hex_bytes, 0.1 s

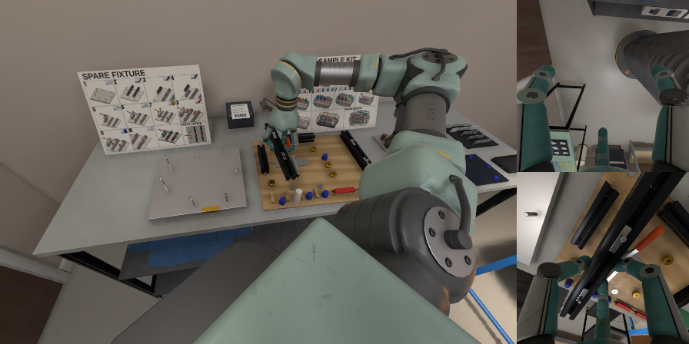R 77 438 498, 0 100 0, 97 0 23, 33, tips 0 -28 147, 17 12 145, -21 12 144. L -437 228 -95, 0 100 0, 73 0 68, 142, tips 0 82 147, 71 -41 147, -71 -41 147. Base. Head -43 49. Camera 552, 0 75 66, 100 0 0

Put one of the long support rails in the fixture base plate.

8046C87FC80D80B814DFE800800800800800800800800800800800800800800800000800800800800800800800800800800800800800800
